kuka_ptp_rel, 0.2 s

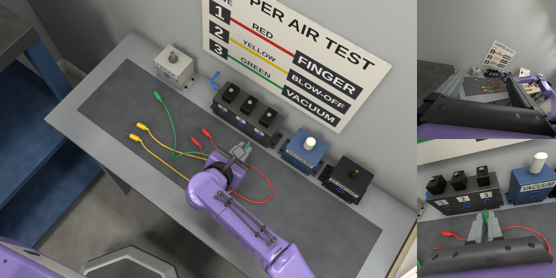R joints 111 54 54 126 5 82 79, 565 -223 66, 82 -15 -56, -19 -98 0, 13. L joints 170 6 -77 114 145 -160 138, 322 458 367, 72 -69 -7, -64 -71 30, 94. Torso joints 721. Camera 206 -293 1010, 34 16 -93, 42 -91 0

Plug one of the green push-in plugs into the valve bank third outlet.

R: PTP_REL {A1 -0.89, A2 -0.20, A3 0.11, A4 -1.81, A5 0.17, A6 -1.74, A7 0.43}
R: GRIP(0.0)
L: PTP_REL {A1 0.13, A2 -0.08, A3 -0.07, A4 0.10, A5 -0.05, A6 -0.06, A7 0.03}
